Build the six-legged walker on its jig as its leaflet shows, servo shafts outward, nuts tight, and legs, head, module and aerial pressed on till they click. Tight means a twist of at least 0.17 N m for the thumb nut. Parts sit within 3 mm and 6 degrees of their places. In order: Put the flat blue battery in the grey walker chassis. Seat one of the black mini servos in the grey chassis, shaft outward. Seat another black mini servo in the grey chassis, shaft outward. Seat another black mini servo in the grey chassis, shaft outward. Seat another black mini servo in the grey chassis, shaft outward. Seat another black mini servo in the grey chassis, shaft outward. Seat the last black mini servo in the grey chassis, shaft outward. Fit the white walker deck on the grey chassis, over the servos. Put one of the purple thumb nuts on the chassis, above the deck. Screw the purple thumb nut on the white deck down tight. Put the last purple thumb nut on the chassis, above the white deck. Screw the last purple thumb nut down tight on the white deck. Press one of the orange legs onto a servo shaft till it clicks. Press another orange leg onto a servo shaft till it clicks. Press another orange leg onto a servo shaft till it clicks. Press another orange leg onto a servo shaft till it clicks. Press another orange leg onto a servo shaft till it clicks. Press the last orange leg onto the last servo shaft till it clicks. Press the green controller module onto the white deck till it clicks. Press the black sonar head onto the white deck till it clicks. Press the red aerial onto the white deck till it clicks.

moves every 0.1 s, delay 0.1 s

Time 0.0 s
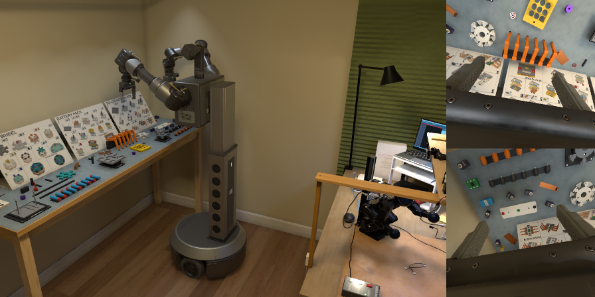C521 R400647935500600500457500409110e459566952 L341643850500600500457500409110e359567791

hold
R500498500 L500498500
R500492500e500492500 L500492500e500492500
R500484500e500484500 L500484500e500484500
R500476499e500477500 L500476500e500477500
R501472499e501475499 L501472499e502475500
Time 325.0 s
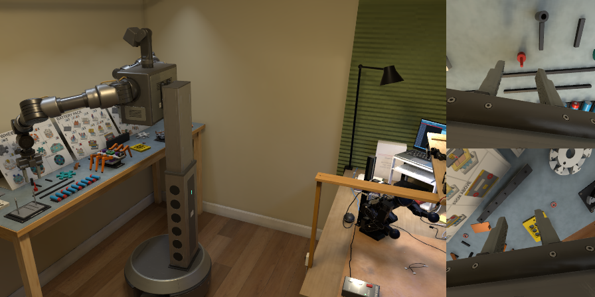C521 R330674855500600500583500556045e374580888 L256706673500600500568500573051e293603638

L501500501
L500500500500500500500
L500500500
L500502500500500500476
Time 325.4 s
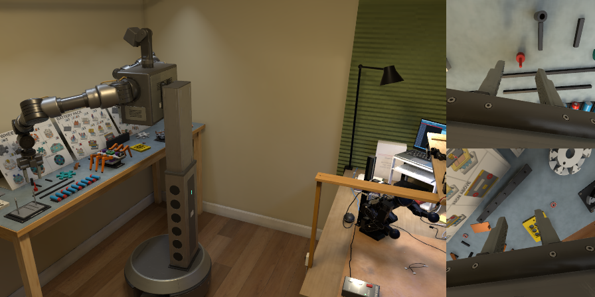C521 R330674855500600500583500556045e374580888 L256706674500600500569500573051e293604638

L501505501
L501512500
L500520500
L500525500
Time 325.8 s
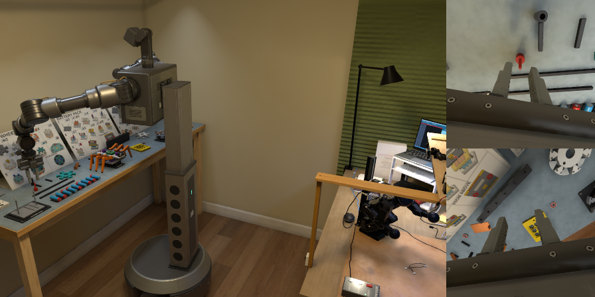C521 R330674855500600500583500556045e374580888 L256708674500600500569500573027e293605639

L500526500
L500523500
L500516500
L500509500
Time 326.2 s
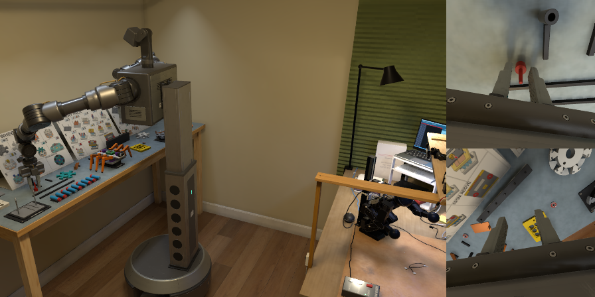C521 R330674855500600500583500556045e374580888 L256719674500600500569500573027e293611642

L500503500
hold
hold
L500500500500500500473
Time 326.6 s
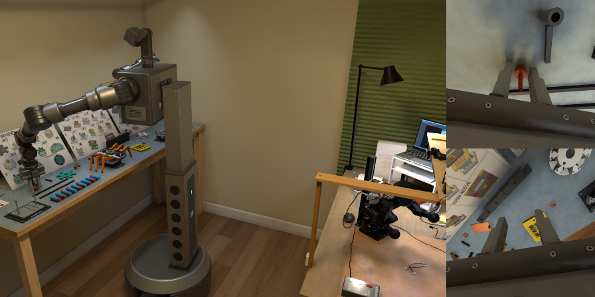C521 R330674855500600500583500556045e374580888 L256721674500600500569500573027e293613643

hold
hold
hold
hold
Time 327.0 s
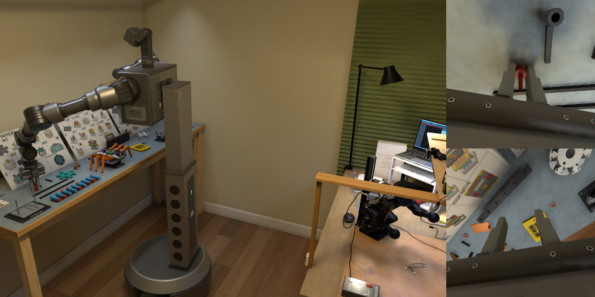C521 R330674855500600500583500556045e374580888 L256721674500600500569500573017e293613643

hold
L500491500
L500481500
L500463500
L501449501500499500500
L505441508500498500500
